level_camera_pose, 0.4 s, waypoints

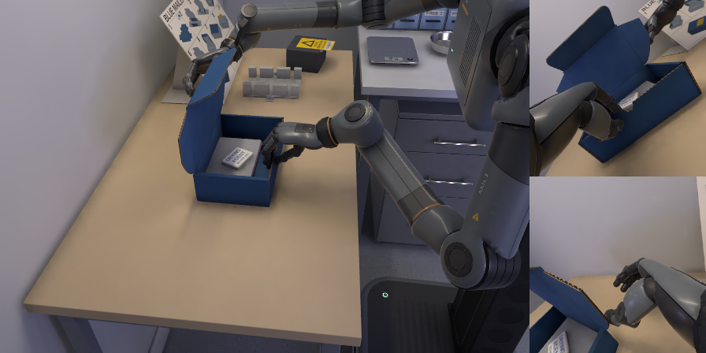R -169 573 1069, -3 50 -87, -100 -3 2, 47, tips 17 15 124, 26 78 124, 6 79 124, -15 79 121. L 10 633 847, -43 90 10, 88 44 -20, 0, tips 16 -43 121, 24 -56 125, 6 -55 125, -13 -55 121. Base. Camera 699, -2 63 78, 100 3 0
R458643517497550413400497502047t500500500i500500500m500500500r500500500 L502658462457590510588544480000t500500500i500500500m500500500r500500500 B500500500

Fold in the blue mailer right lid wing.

R468643514497550413400497502047t499499499 L502661462458590509588543480000t504475488i499519491m500510495r500506497
